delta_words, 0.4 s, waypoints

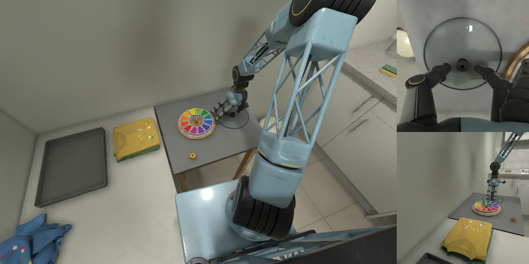R 215 784 687, 0 100 0, -94 0 -33, 53, tips 0 -39 176, 30 124 157, 0 37 178, -30 124 157. Camera 825, 0 83 56, 100 0 0

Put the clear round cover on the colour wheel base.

R down 14 close 1t500500500i500500500m500500500r500499500
